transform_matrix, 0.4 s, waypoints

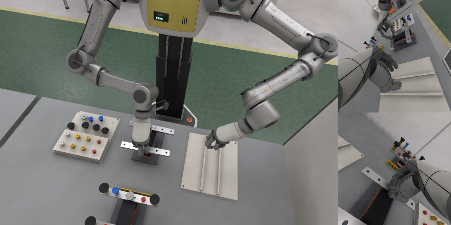R 606 3 101, 0 0 -100, 100 10 0, 20, tips 15 32 134, 26 66 135, 7 69 135, -11 46 60. L 540 295 134, 0 0 -100, -37 93 0, 40, tips 14 -23 134, 26 -79 135, 7 -79 135, -11 -43 71. Base. Camera 968 137 860, -59 -8 -80, -20 98 5
right matrix: -0.098 0.995 -0.001 0.606 0.995 0.098 0.001 0.003 0.001 -0.001 -1.000 0.101; gripper: 0.020; thumb: 0.015 0.032 0.134; index: 0.026 0.066 0.135; middle: 0.007 0.069 0.135; ring: -0.011 0.046 0.060
left matrix: -0.927 -0.374 0.002 0.540 -0.374 0.927 0.000 0.295 -0.002 -0.001 -1.000 0.134; gripper: 0.040; thumb: 0.014 -0.023 0.134; index: 0.026 -0.079 0.135; middle: 0.007 -0.079 0.135; ring: -0.011 -0.043 0.071
base: 0.000 0.000 0.000

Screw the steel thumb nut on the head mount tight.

right matrix: 0.141 0.990 -0.002 0.605 0.990 -0.141 0.001 0.005 0.001 -0.002 -1.000 0.101; gripper: 0.005; thumb: 0.017 0.061 0.123; index: 0.023 0.052 0.130; middle: 0.006 0.052 0.128
left matrix: -0.927 -0.374 0.003 0.540 -0.374 0.927 0.000 0.295 -0.002 -0.001 -1.000 0.134
